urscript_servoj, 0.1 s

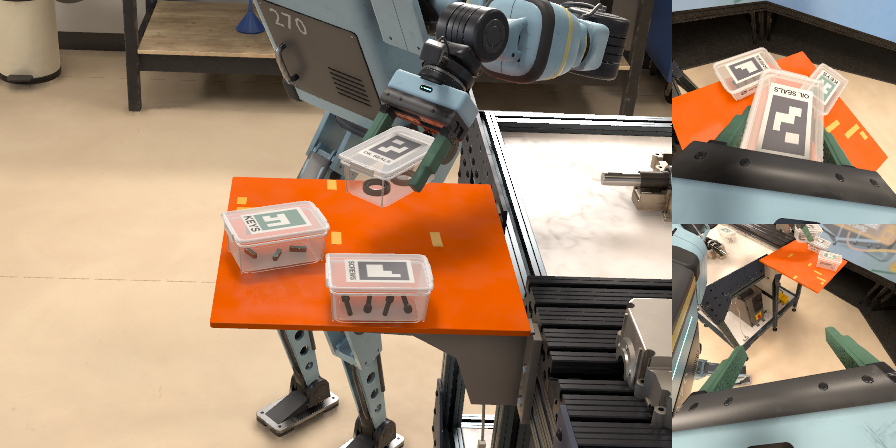R joints 103 27 -29 132 -83 88 4, 341 -34 1204, 15 80 -58, 96 1 26, 110. L joints 1 93 42 94 -94 59 10, 548 592 1103, 73 4 -68, 6 -100 0, 77. Torso joints 405. Camera 1505 1403 1724, -63 -60 -49, -70 71 4
servoj([1.7944, 0.4689, -0.5033, 2.3116, -1.4573, 1.5434, 0.0642]) # right
rq_move(0) # right
servoj([0.0121, 1.6195, 0.7339, 1.6351, -1.6398, 1.0338, 0.1767]) # left
rq_move(76) # left
set_torso([0.405])

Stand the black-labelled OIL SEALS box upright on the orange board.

servoj([0.0178, 1.6280, 0.7336, 1.6588, -1.5097, 1.0268, 0.0252]) # left
rq_move(94) # left
